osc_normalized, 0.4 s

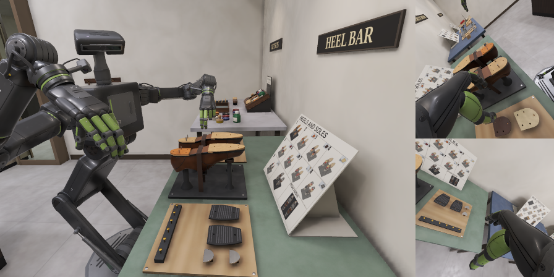R 399 -451 1122, 0 0 -100, 100 0 0, 96, tips 15 -12 123, 21 106 124, 4 106 125, -13 107 122, -28 104 102. L 415 176 1006, -2 -3 -100, -27 96 -2, 66, tips 15 -6 124, 24 -87 126, 6 -87 125, -10 -40 65, -21 -39 59. Base. Camera 771 -802 1285, -31 89 -32, 95 32 -4

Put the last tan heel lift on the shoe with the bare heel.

[-0.001, 0.002, 0.001, 0.000, 0.000, 0.000, -1.00, 0.000, 0.000, 0.000, 0.000, 0.000, 0.000, 0.000, 0.000, 0.000, 0.000, 0.000, 0.000, 0.000, 0.000, 0.000, 0.001, 0.508, -0.290, 0.005, -0.011, 0.017, -0.37, 0.000, 0.000, 0.000, 0.000, 0.000, 0.000, 0.000, 0.000, 0.000, 0.000, 0.000, 0.000, 0.000, 0.000, 0.000, 0.000, 0.000, 0.000]
